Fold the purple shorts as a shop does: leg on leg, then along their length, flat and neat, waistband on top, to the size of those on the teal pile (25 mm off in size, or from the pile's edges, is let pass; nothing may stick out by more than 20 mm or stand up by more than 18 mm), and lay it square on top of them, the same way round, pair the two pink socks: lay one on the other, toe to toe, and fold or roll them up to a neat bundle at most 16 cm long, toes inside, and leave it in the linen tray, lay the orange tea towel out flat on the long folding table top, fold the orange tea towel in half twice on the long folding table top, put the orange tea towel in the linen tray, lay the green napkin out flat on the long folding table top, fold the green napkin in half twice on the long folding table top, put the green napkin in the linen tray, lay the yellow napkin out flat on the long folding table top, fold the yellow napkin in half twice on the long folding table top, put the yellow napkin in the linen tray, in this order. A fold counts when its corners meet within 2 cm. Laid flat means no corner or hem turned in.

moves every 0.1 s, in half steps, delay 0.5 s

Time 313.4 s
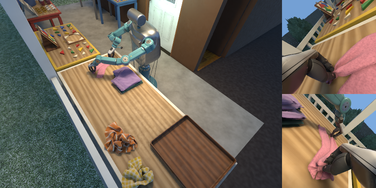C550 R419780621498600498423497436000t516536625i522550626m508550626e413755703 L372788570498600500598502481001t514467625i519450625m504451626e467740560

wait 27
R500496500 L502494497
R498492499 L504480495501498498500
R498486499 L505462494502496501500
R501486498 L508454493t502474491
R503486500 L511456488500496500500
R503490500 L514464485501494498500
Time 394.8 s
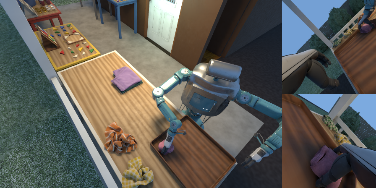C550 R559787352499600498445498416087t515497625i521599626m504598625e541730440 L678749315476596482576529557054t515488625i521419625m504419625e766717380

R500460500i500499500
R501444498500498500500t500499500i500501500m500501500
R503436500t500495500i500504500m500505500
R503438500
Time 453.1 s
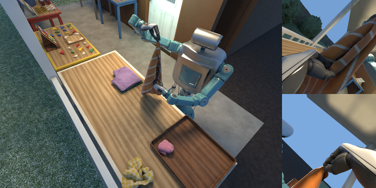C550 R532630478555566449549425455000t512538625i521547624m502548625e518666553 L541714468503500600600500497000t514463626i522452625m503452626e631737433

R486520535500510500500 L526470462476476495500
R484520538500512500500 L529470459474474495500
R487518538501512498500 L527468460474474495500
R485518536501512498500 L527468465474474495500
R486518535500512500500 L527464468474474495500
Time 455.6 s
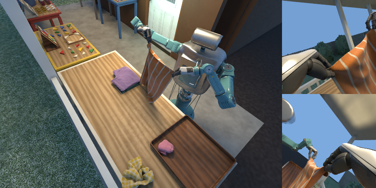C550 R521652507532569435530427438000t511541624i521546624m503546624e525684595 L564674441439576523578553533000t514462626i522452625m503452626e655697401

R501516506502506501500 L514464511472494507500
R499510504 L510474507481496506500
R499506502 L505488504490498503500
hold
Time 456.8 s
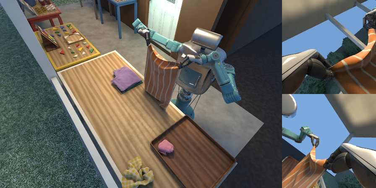C550 R520659510526570433526428435000t510548622i520541622m502549625e529688601 L570659443430570487569571514000t514462626i522452625m503452626e655683402

hold
hold
hold
hold
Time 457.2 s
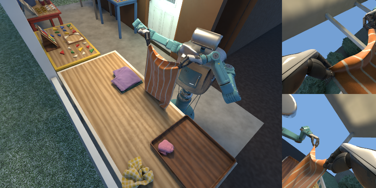C550 R520659510526570433526428435000t510548622i520541622m502549625e529688601 L570659443430570487569571514000t514462626i522452625m503452626e655683402

hold
hold
hold
hold
hold
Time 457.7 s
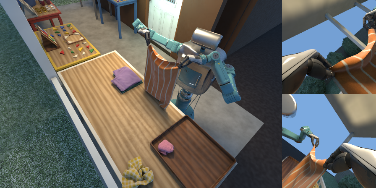C550 R520659510526570433526428435000t510548622i520541622m502549625e529688601 L570659443430570487569571514000t514462626i522452625m503452626e655683402

hold
hold
hold
hold
hold
hold
hold
hold
hold
hold
hold
hold
hold
R500498500
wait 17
R500498500
hold
hold
hold
hold
hold
hold
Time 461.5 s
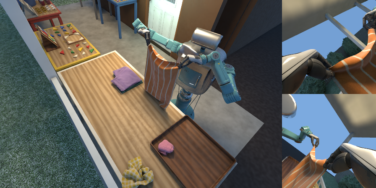C550 R520658510526570433526428435000t510548622i520541622m502549625e529688601 L570659443430570487569571514000t514462626i522452625m503452626e655683402

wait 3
R496484492 L499482492
R493464480 L496464482
R489446464 L493448470
R485440454498502499500 L493442460499500502500
R481444446498504499500 L493446452
R482456441496506499500 L495456451499496504500
R480468440491514498500 L493468447498492509500
R480476440487520498500 L489474444495488514500
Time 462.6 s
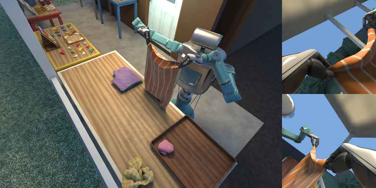C550 R519654507526570434526429435000t510548622i520541622m502549625e526684596 L569654441430570487569571514000t514462626i522452625m503452626e655680402

R480480437485524496500 L489482439494486515500
R477482430485524496500i499491495 L488486433494486515500
R477486425484524498500 L487490430495486516500
R476492422484524498500 L487492430496486515500
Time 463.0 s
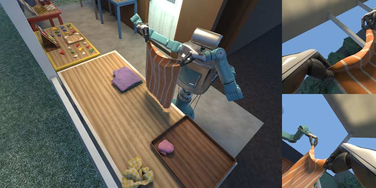C550 R515643496525568431524427436000t510548622i520541622m502549625e522677586 L568644431429569485567573515000t514462626i522452625m503452626e656678402

R481496436487520498500 L489494444496488512500
R487500455491514498500 L493496460496492509500
R493502480494508498500 L496498479498496506500
R498502493
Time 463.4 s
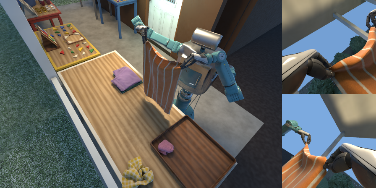C550 R510638482514561422511421440000t510549622i520538620m501550626e520674581 L565639417424561476558580517000t514462626i522452625m503452626e658681401

hold
Rt507520490i499493496
hold
hold
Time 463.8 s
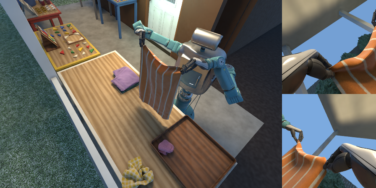C550 R506637469505554416503416446000t511549621i520537620m501550626e519673578 L563638406422554469550584519000t514462626i522452625m503452626e659684400

hold
hold
hold
hold
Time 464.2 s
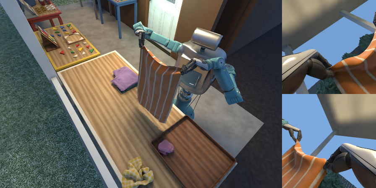C550 R505638469505554416502416447000t511549621i520536620m501550626e519673578 L563638406421553469550585520000t514462626i522452625m503452626e659684400

hold
hold
hold
hold
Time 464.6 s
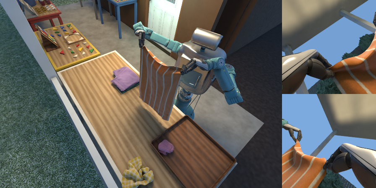C550 R505638469505554416502416447000t511550621i520536620m501550626e519673578 L563638406421553469550585520000t514462626i522452625m503452626e659684400

hold
hold
hold
hold
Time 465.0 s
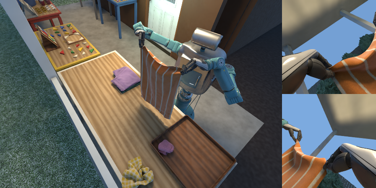C550 R505638469505554416502416447000t511549621i520536620m501550626e519673578 L563638406421553469550585520000t514462626i522452625m503452626e659684400

hold
hold
hold
hold
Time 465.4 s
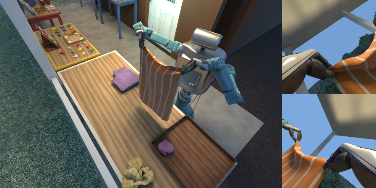C550 R505638469505554416502416447000t511549621i520536620m501550626e519673578 L563638406421553469550585520000t514462626i522452625m503452626e659684400

hold
hold
hold
hold
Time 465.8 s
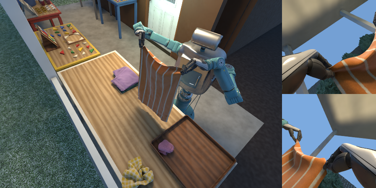C550 R505638469505554416502416447000t511549621i520536620m501550626e519673578 L563638406421553469550585520000t514462626i522452625m503452626e659684400

hold
hold
hold
hold
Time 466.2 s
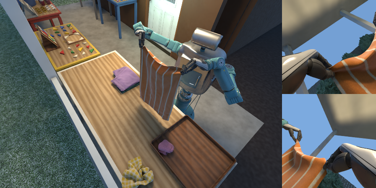C550 R505638469505554416502416447000t511549621i520536620m501550626e519673578 L563638406421553469550585520000t514462626i522452625m503452626e659684400

hold
hold
hold
hold
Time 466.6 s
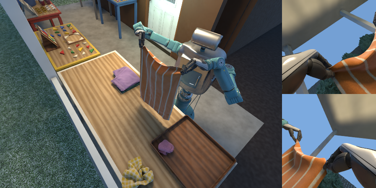C550 R505638469505554416502416447000t511549621i520536620m501550626e519673578 L563638406421553469550585520000t514462626i522452625m503452626e659684400

hold
hold
hold
hold
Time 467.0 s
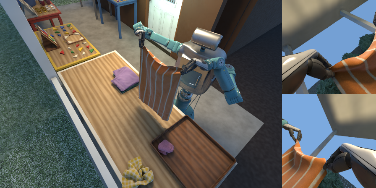C550 R505638469505554416502416447000t511549621i520536620m501550626e519673578 L563638406421553469550585520000t514462626i522452625m503452626e659684400

hold
hold
hold
hold
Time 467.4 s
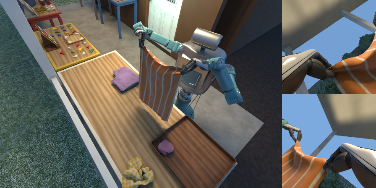C550 R505638469505554416502416447000t511549621i520536620m501550626e519673578 L563638406421553469550585520000t514462626i522452625m503452626e659684400

hold
hold
hold
hold
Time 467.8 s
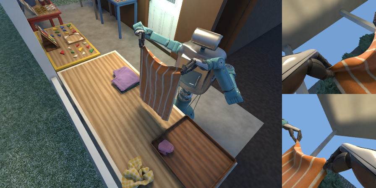C550 R505638469505554416502416447000t511549621i520536620m501550626e519673578 L563638406421553469550585520000t514462626i522452625m503452626e659684400

hold
hold
hold
hold
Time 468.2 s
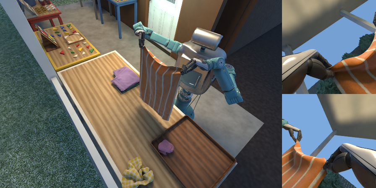C550 R505638469505554416502416447000t511549621i520536620m501550626e519673578 L563638406421553469550585520000t514462626i522452625m503452626e659684400

hold
hold
hold
hold
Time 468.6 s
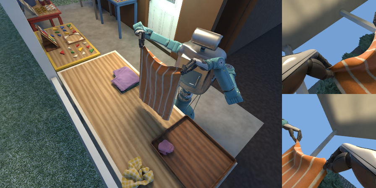C550 R505638469505554416502416447000t511549621i520536620m501550626e519673578 L563638406421553469550585520000t514462626i522452625m503452626e659684400

hold
hold
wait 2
B505499498
B517496493
